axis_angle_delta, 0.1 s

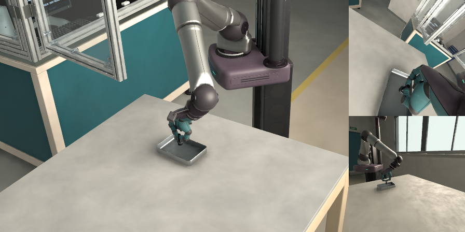R 340 390 57, 3 -5 -100, 45 -89 6, 0, tips 18 35 106, 19 55 108, 6 44 66, -10 42 59, -21 41 53. Camera 478 1683 954, -8 -85 -53, -99 14 -8

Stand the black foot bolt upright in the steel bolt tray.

position: -0.3 -0.1 -0.3; rotation: 0.52 0.51 -0.69 0.7; gripper: 0.0; thumb: 0.0 0.3 -0.1; index: 0.0 -0.2 -0.1; middle: 0.0 0.0 0.0; ring: 0.0 0.0 0.1; little: 0.0 0.0 0.0
